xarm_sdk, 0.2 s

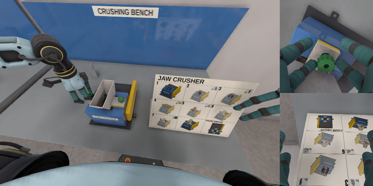R 284 -369 271, 0 0 -100, 0 100 0, 112, tips 19 -66 131, 19 66 131, -19 66 131, -19 -66 131. L 358 280 188, 0 0 -100, 90 44 0, 38, tips 19 27 131, 19 -27 131, -19 -22 129, -19 24 130. Camera 126 6 542, 60 5 -79, 9 -100 0
right.set_servo_cartesian([283.7, -368.5, 270.8, -180.0, -0.1, -180.0])
right.set_gripper_position(850)
right.move_thumb(18.6, -65.9, 131.1)
right.move_index(18.6, 65.7, 131.2)
right.move_middle(-18.6, 65.7, 131.2)
right.move_ring(-18.6, -65.7, 131.2)
left.set_servo_cartesian([357.7, 280.4, 187.5, 179.8, -0.1, 116.4])
left.set_gripper_position(286)
left.move_thumb(18.6, 27.1, 130.9)
left.move_index(18.6, -26.7, 131.3)
left.move_middle(-18.6, -21.9, 129.2)
left.move_ring(-18.6, 23.7, 130.1)

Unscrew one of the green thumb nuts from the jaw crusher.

right.set_servo_cartesian([283.9, -368.4, 270.8, -180.0, -0.1, -180.0])
right.move_thumb(18.6, -65.8, 131.2)
left.set_servo_cartesian([365.1, 282.7, 187.1, 179.9, -0.1, 92.2])
left.set_gripper_position(307)
left.move_thumb(18.6, 28.2, 130.7)
left.move_index(18.6, -28.5, 131.1)
left.move_middle(-18.6, -25.9, 129.3)
left.move_ring(-18.6, 28.1, 130.6)
